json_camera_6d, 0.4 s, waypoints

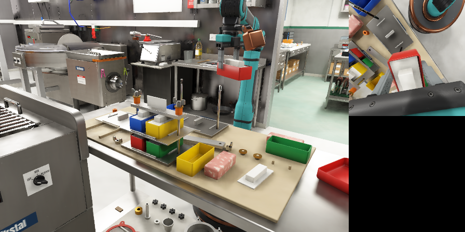R 221 -211 1042, -1 94 35, 88 -16 44, 63. Base. Camera 465, 1 -94 -34
{"arm": {"position": [0.221, -0.211, 1.042], "rotation": [-0.468, -0.314, 0.826, 0.884, -0.161, 0.440], "gripper": 0.063}, "base": [0.000, 0.000, 0.000]}

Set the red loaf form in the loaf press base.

{"arm": {"position": [0.173, -0.227, 1.081], "rotation": [-0.010, -0.348, 0.938, 1.000, 0.005, 0.012], "gripper": 0.053}, "base": [0.000, 0.000, 0.000]}
